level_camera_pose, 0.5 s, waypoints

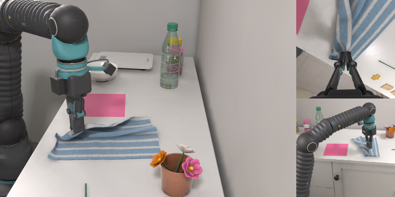R -152 406 690, 2 100 -4, 66 -5 -75, 2. Camera 460, 1 43 90, 100 -3 0
R462601423502600496566495425002

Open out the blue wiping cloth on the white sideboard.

R454598443514592464522462410000
